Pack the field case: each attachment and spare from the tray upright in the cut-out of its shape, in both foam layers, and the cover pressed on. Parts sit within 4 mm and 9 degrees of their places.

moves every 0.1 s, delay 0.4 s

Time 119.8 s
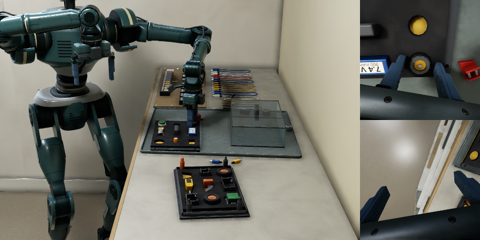C522 R430633658500600500588500547110e355588657 L513691710500600500529500596049e523622783

L536477525501528500500
L538484526501534500500
L537490525500537499500
L534494524500537499500
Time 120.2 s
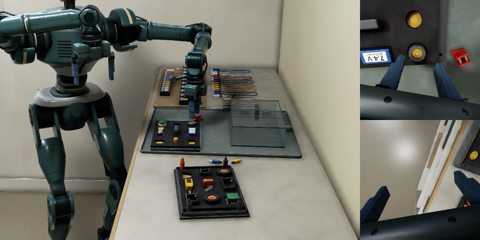C522 R430633657500600500588500547110e355588657 L516681712500600500536500593049e523619787

L533497524500537499500
L533499523500538500500
L533500523501538500500
L532500523501537499500
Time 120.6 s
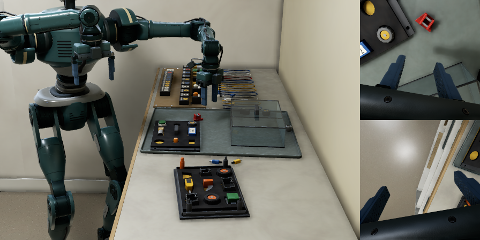C522 R430633658500600500588500547110e355588657 L531673722500600500574500568049e522617797

L534500524500537499500
L536500525500537499500
L539502527500535499500
L537506526500530500500
